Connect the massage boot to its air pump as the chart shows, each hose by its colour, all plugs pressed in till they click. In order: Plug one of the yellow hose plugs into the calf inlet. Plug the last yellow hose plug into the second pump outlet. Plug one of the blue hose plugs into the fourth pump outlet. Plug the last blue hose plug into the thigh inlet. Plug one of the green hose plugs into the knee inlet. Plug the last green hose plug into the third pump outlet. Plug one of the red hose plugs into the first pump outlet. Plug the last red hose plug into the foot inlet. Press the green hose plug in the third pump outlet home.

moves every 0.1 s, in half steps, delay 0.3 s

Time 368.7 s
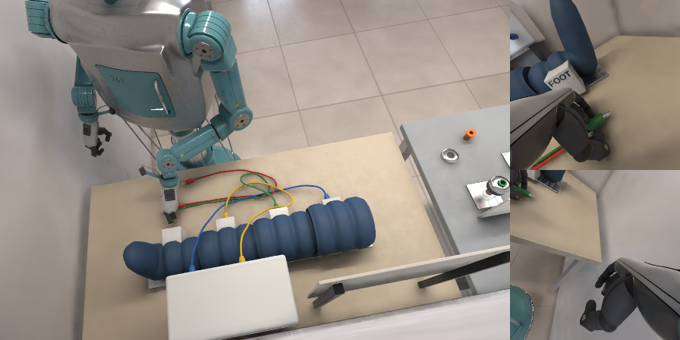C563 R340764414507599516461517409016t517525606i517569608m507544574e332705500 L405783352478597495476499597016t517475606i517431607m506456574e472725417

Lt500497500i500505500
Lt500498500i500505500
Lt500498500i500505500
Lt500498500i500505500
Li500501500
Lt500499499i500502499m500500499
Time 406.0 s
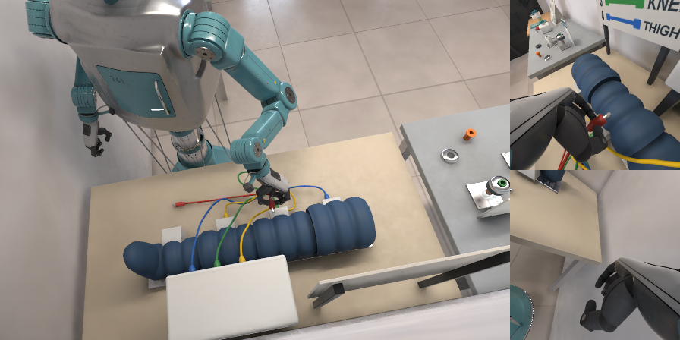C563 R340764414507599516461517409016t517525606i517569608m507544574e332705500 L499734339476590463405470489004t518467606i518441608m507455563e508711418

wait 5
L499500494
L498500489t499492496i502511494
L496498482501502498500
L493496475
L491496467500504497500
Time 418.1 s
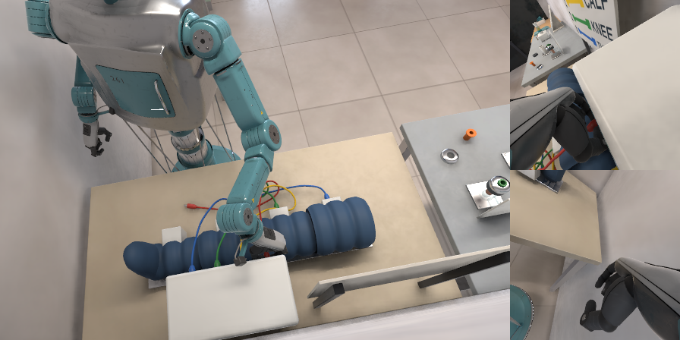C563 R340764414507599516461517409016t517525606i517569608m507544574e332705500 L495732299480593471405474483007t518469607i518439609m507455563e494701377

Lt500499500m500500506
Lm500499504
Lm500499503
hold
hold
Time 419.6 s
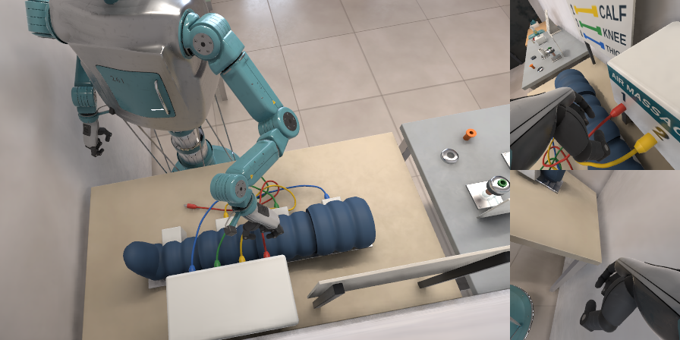C563 R341764414507599516461517409016t517525606i517569608m507544574e332705500 L490724313477592467404474493016t517475606i517431608m507456574e507699385

L459508569496528502500
L452512554500530500500
L447516543501532498500
L445518540502532497500
L445520537504532498500
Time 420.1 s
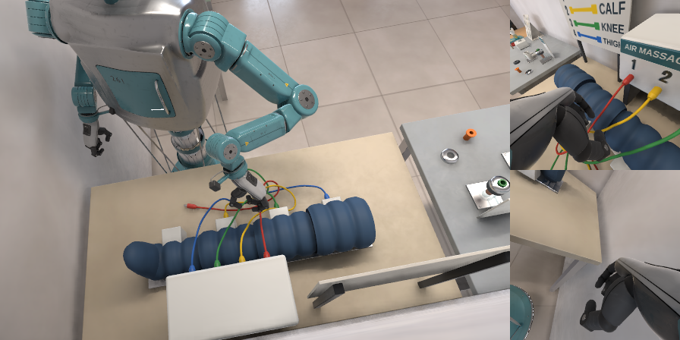C563 R341764414507599516461517409016t517525606i517569608m507544574e332705500 L480725333469589467405473516016t517475606i517431608m507456574e521694401

L444520534503532500500
L444520534501534498500e496504502
L444520534501534498500
L444518534504532498500
L444516534504532498500
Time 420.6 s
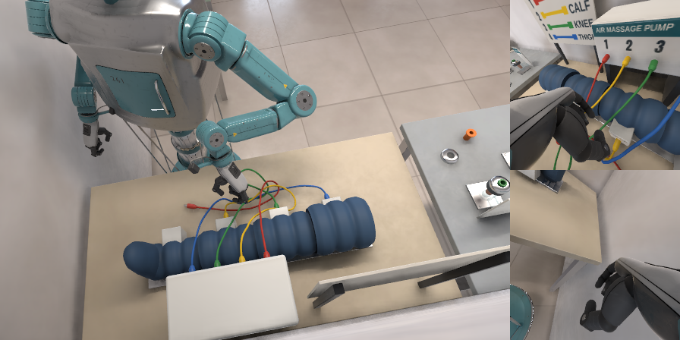C563 R340764414507599516461517409016t517525606i517569608m507544574e332705500 L465730344463591479413475543016t517475606i517431608m507456574e520696404

L444518531501532498500
L445522530501532498500
L449522527500532497500
L454524524498532496500
L458528517496532495500
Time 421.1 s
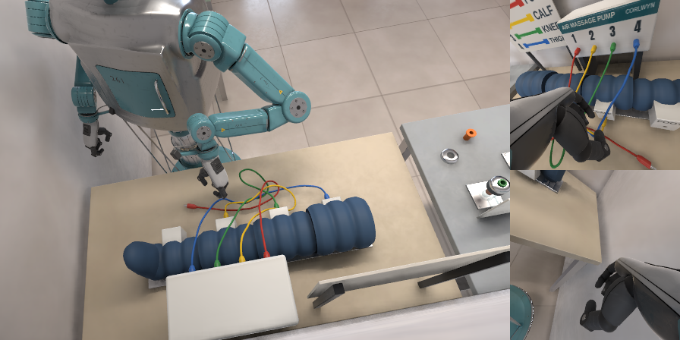C563 R340764414507599516461517409016t517525606i517569608m507544574e332705500 L452734353461592491427476564016t517475606i517431608m507456574e517700403

L461532509496532495500
L464534506495532494500
L465534505493532493500
L467534506493530493500
L465534507493530493500
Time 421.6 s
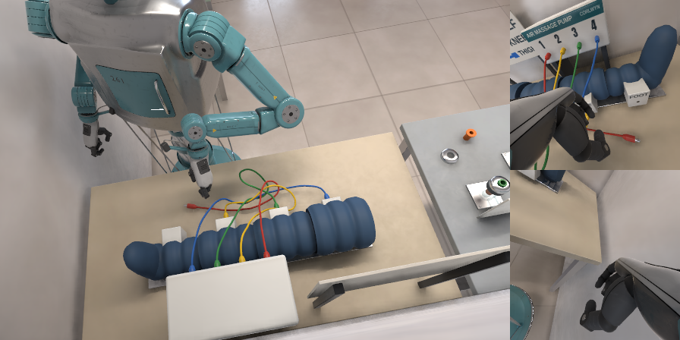C563 R340764414507599516461517409016t517525606i517569608m507544574e332705500 L439743359465594501451481585016t517475606i517431608m507456574e512704403

L464534506492532494500
L465534505492532494500
L468536504493530495500
L470540501493530495500
L483550493493530495500
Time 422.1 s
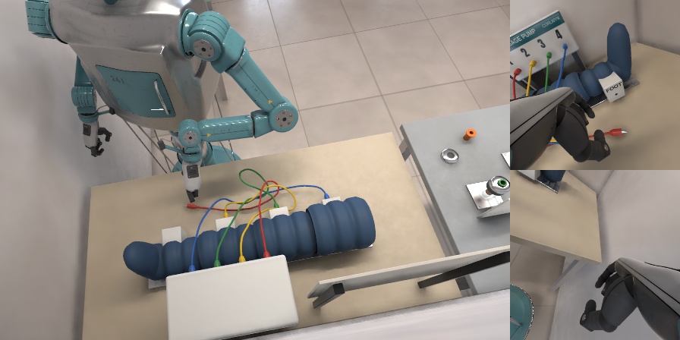C563 R340764414507599516461517409016t517525606i517569608m507544574e332705500 L430752360472596503477490597016t517475606i517431608m507456574e509707402

L499558484492528497500
L511562478493524500500
L515560479493522500500
L513546482494516501500
L510528490497508500500e505494493
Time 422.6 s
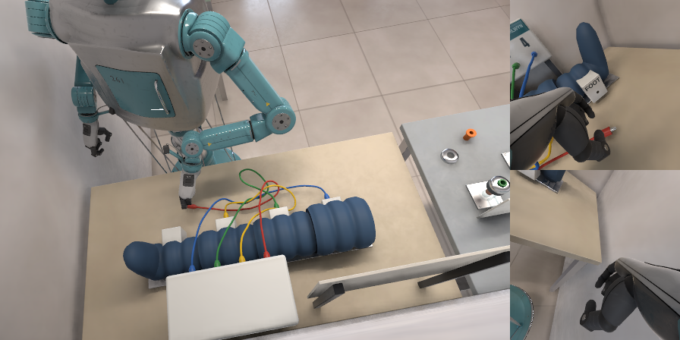C563 R340764414507599516461517409016t517525606i517569608m507544574e332705500 L425763359477597504501496600016t517475606i517431608m507456574e507708401

L505514496
hold
hold
hold
hold
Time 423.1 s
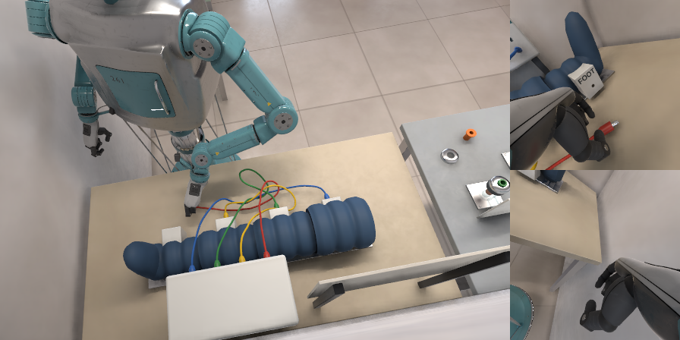C563 R340764414507599516461517409016t517525606i517569608m507544574e332705500 L428774355478597503513500599016t517475606i517431608m507456574e509706400

L499502502500502500500
L497504500
L497508500500502500500
L496512499500502500500
L497516500500504500500
L497518500
L497520500500502500500
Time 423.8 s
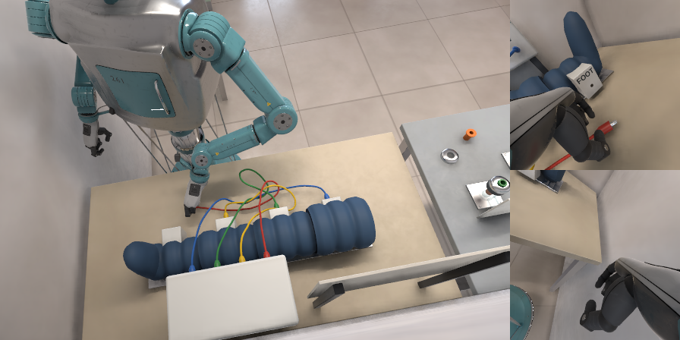C563 R340764414507599516461517409016t517525606i517569608m507544574e332705500 L427775356478597503514500599016t517475606i517431608m507456574e508707400

L499522502500502500500
L499518502
L499514502
L500510500
L500506500
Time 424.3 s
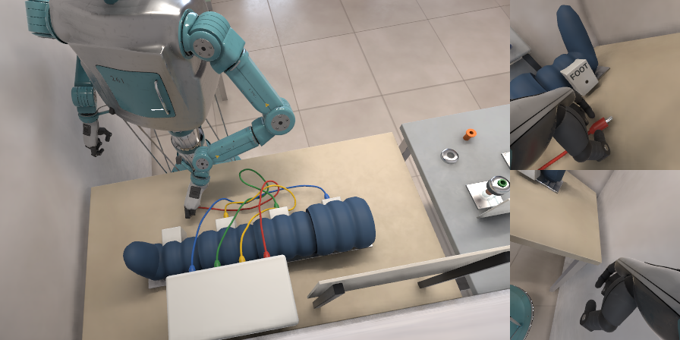C563 R340764414507599516461517409016t517525606i517569608m507544574e332705500 L426780356478597504517500599016t517475606i517431608m507456574e507708401

hold
hold
Lt500498500i500503500
Lt501496500i501505500
Li501505500
Lt501497500i501505500
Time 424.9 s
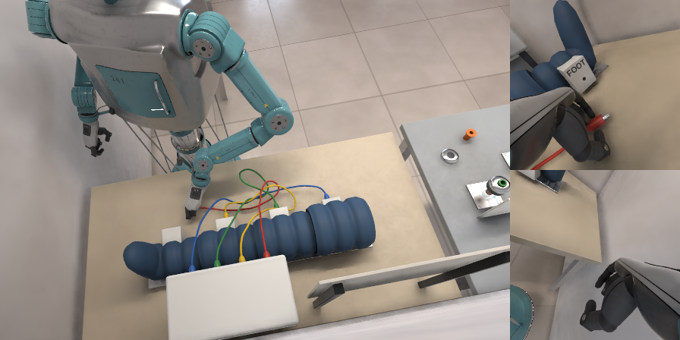C563 R340764414507599516461517409016t517525606i517569608m507544574e332705500 L426782356478597504517500599016t517475606i517431608m507456574e506709401

Lt500498500i500505500
Lt500498500i501505500
Lt500497500i501505500
Lt499500500i500501499
Lt500498499i500503498m500500499
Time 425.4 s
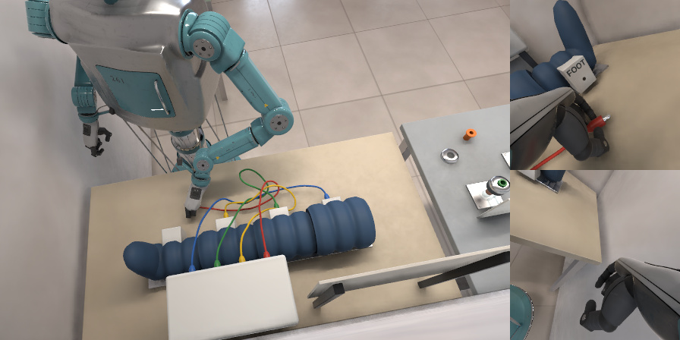C563 R340764414507599516461517409016t517525606i517569608m507544574e332705500 L426782356478597504517500599008t518470606i518439608m507456574e506709401

Lt501495497i501506496m500500497
Lt501492496i501508496
Lm500500497
Lt500492497i501509496m500500497
Li502509496m500500497
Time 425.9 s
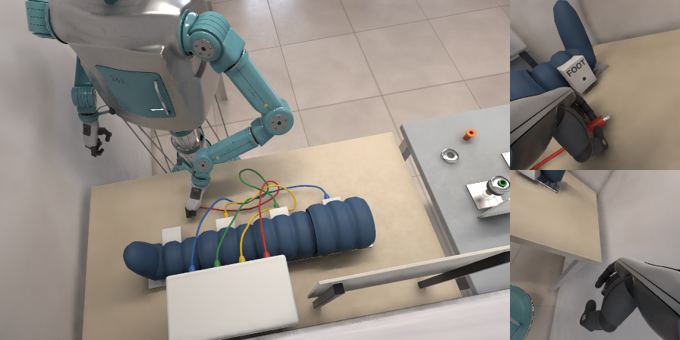C563 R340764414507599516461517409016t517525606i517569608m507544574e332705500 L426782356478597504517500599005t518468606i518441608m507456572e506709401

Lm500500497
Lm500500497
hold
Lm500500497
hold
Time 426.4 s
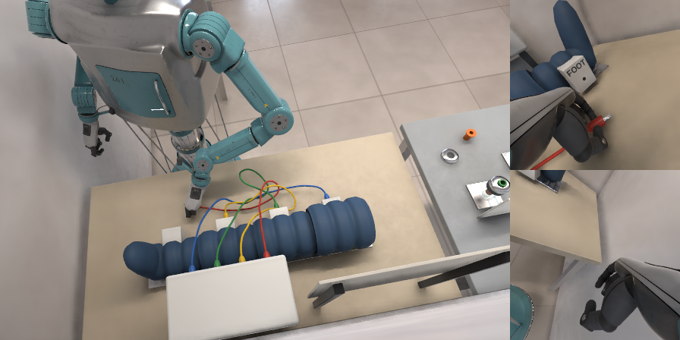C563 R340764414507599516461517409016t517525606i517569608m507544574e332705500 L426782356478597504517500599004t518468606i519441608m507456568e506709401

hold
L499500502t501491495i502511494m500499498
L497498500
L490492500
L486488500
L483486500500498500500
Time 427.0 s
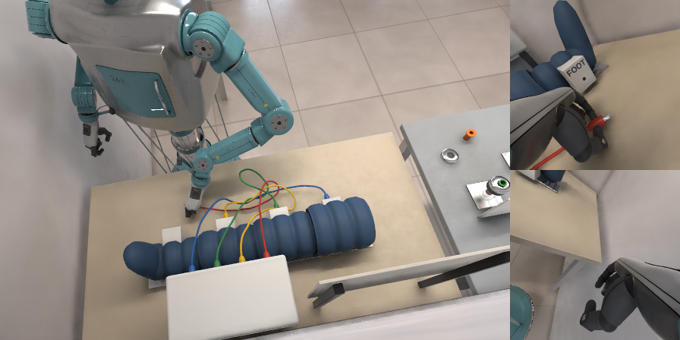C563 R340764414507599516461517409016t517525606i517569608m507544574e332705500 L426782356478597504517500599004t518467606i520441608m507455564e506709401

L483486500
L480488501502494501500
L478492499503492500500
L477496498503490500500
L477496494503488500500e475512494
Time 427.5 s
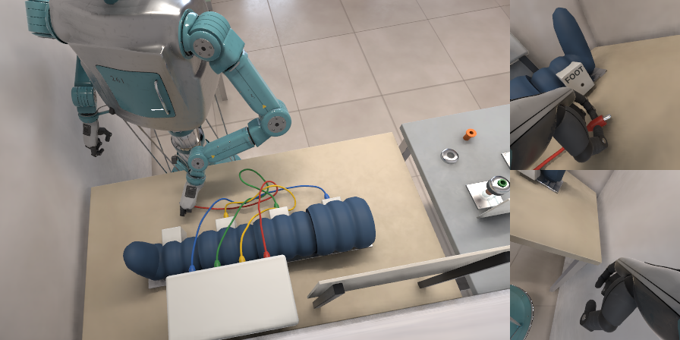C563 R340764414507599516461517409016t517525606i517569608m507544574e332705500 L422779356478597503515500599005t518467606i521441608m507455563e504710401

L476496495504486501500
L476494495504486501500
L475496497503488500500
L473496496503488500500
L473496496503488500500
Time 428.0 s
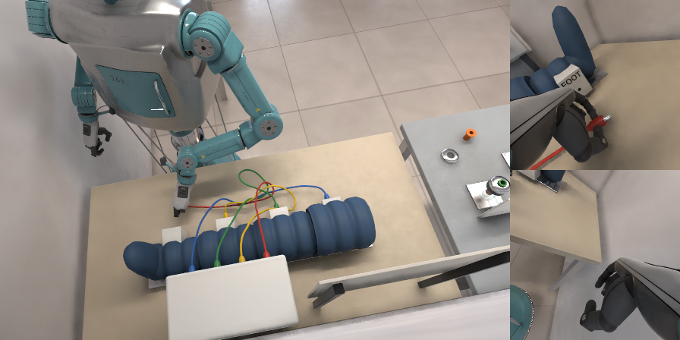C563 R340764414507599516461517409016t517525606i517569608m507544574e332705500 L416778355477597504504497600005t518467606i521441608m507455563e498713400

L476496495503488500500
L476496495503486500500
L476496495503486500500
L478496497503488500500
L481498496503490500500t502490495
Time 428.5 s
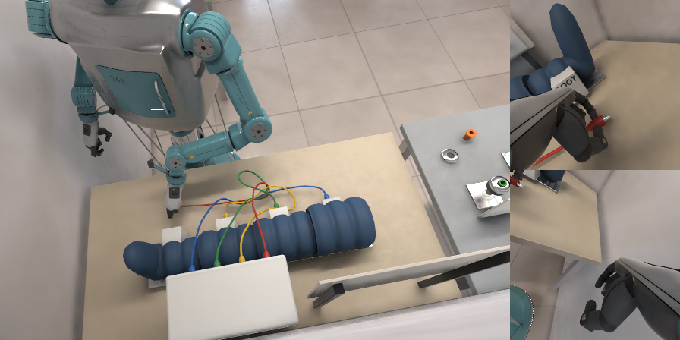C563 R340764414507599516461517409016t517525606i517569608m507544574e332705500 L409777354477597504493494600005t518467606i521441608m507455563e489717401

L485500497502494501500
L490500500502496501500
hold
hold
hold
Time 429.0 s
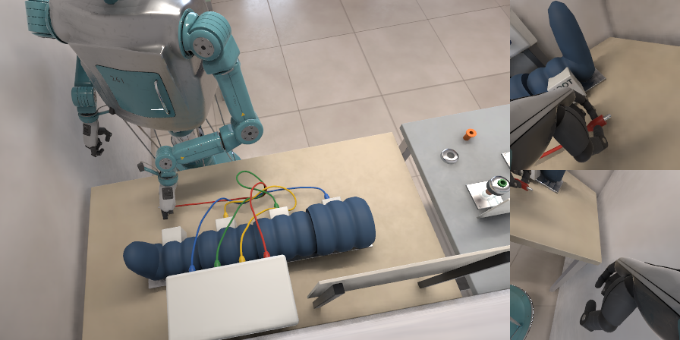C563 R340764414507599516461517409016t517525606i517569608m507544574e332705500 L405776353476597505484492598005t519467607i521441608m507455563e482720401

L498500499500498500500
L498500499500494500500
L498500499502486501500e488502499
L500498497502480501500
L498498496504476501500
L497498498504474501500
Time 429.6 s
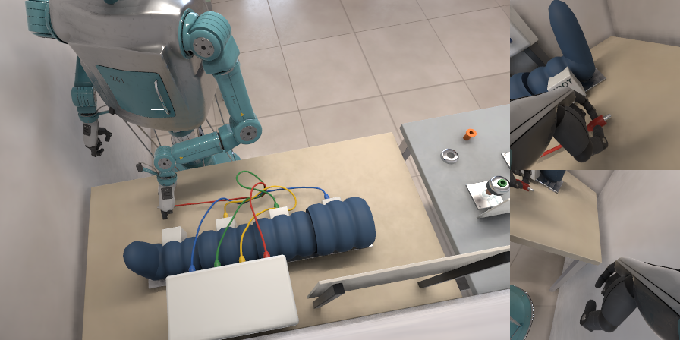C563 R340764414507599516461517409016t517525606i517569608m507544574e332705500 L404776354476597504481491598005t519467607i521441608m507455563e480720401

L498498496503472502500
L498498496503472502500
L498498496504470501500
L497500498504470501500
L498500499504472501500
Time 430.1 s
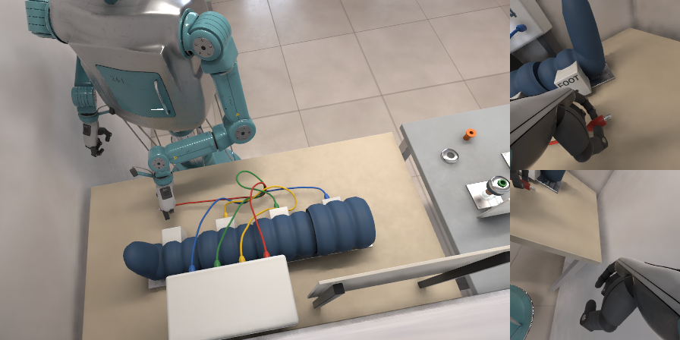C563 R340764414507599516461517409016t517525606i517569608m507544574e332705500 L404775353474596502461487591004t519467606i521441608m507455563e475722403

L498498499503472502500
L502500497502472504500e479502502
L505500496504472505500
L508498496504470505500t503490495
L507500497503470502500
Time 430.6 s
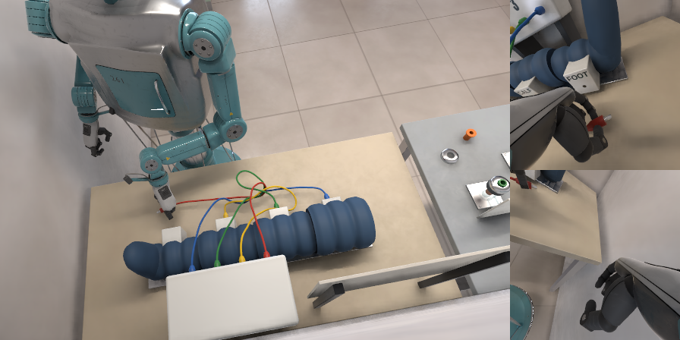C563 R340764414507599516461517409016t517525606i517569608m507544574e332705500 L404775352472596499438483577004t518467606i521441608m507455563e467723406

L508500499503472502500
L510500497502472504500
L508498496502472504500
L508498496502472504500
L507500497504472505500
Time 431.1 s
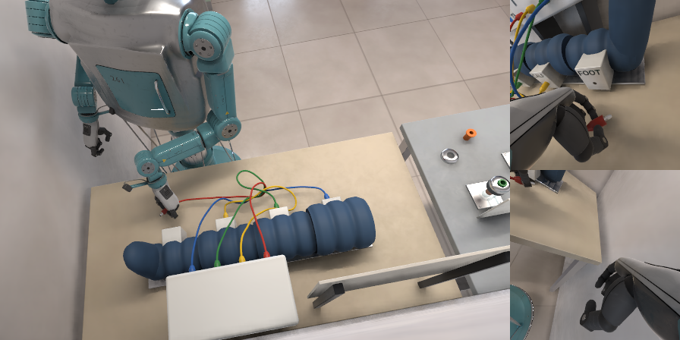C563 R340764414507599516461517409016t517525606i517569608m507544574e332705500 L405775351469595494421478557004t519467606i521441608m507455563e462724407

L508500499504470505500
L510500497502470504500e486500500
L509500494502472504500
L509500491502472504500
L507498490500472503500
